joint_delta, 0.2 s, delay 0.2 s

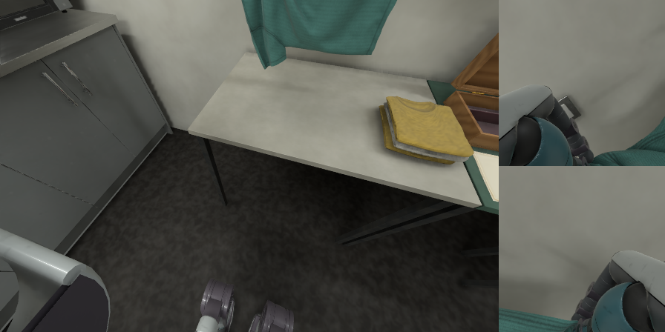R joints 155 28 -86 73 65 -86 55, 935 -142 502, 25 -7 -97, 94 -23 26, 0, tips 20 54 154, 28 69 156, 6 59 154. L joints 154 40 -90 80 73 -72 44, 932 209 448, 26 0 -97, -97 -1 -26, 0, tips 20 -49 154, 29 -65 155, 6 -62 154. Torso joints 278. Base. Head 17 57. Camera 245 21 413, 52 16 -84, 29 -96 0

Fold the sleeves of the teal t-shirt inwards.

R500499499499498498504501t505534485i500475489m501493495 L500500500501498501501500t506464484i500524489m501510494 B500500500
